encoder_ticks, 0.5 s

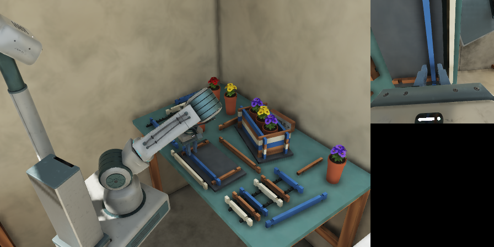R joints -135 -60 -122 116 -70 51 169, 511 -3 848, 0 0 -100, -92 40 0, 24. Torso joints 556. Base. Camera -485 -751 1913, 64 50 -59, 56 -83 -9
509,1371,665,3367,1247,2629,3971,24,556,0,0,2048

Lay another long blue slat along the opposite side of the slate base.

558,1442,752,3367,1349,2689,3908,30,556,0,0,2048
